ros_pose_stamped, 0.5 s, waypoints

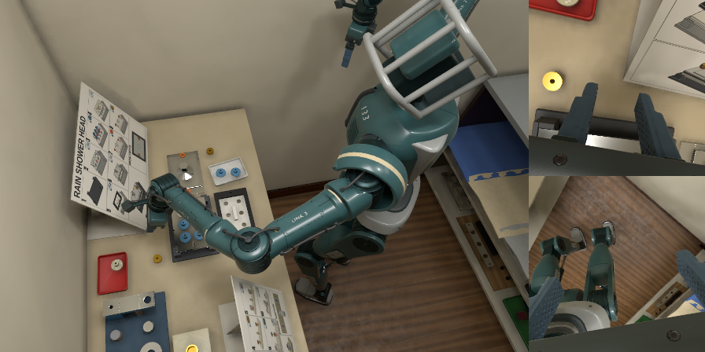R 249 -251 348, 0 0 -100, 0 -100 0, 110. L 558 470 104, 29 21 -94, 61 -79 1, 37. Base. Camera 90 779 1195, 19 -48 -85, -89 -46 6
right_pose: {position: {x: 0.2492, y: -0.2509, z: 0.3476}, orientation: {x: 1.000, y: 0.000, z: 0.000, w: 0.000}}
right_gripper: {position: 0.1100}
left_pose: {position: {x: 0.5582, y: 0.4701, z: 0.1037}, orientation: {x: -0.931, y: -0.318, z: -0.172, w: 0.054}}
left_gripper: {position: 0.0373}
base: {forward: 0.0000, left: 0.0000, turn_left: 0.000}

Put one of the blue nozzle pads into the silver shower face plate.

right_pose: {position: {x: 0.2492, y: -0.2509, z: 0.3474}, orientation: {x: 1.000, y: 0.000, z: 0.000, w: 0.000}}
left_pose: {position: {x: 0.5179, y: 0.2714, z: 0.0979}, orientation: {x: -0.944, y: -0.328, z: -0.043, w: 0.011}}
left_gripper: {position: 0.0402}
base: {forward: -0.0001, left: 0.0000, turn_left: 0.000}
